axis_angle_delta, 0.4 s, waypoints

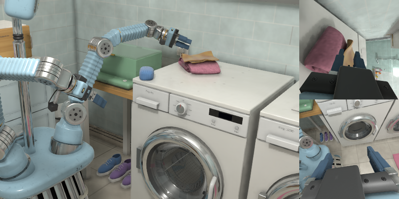R 470 -60 77, 0 77 -64, 100 0 0, 94. L 341 781 114, 83 45 -33, 46 -23 86, 29. Camera 1328 -876 545, -56 75 -37, 80 61 3

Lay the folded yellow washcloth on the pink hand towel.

right position: 0.0 0.0 0.0
left position: -0.2 -0.1 0.3; rotation: 0.62 -0.76 -0.22 0.1
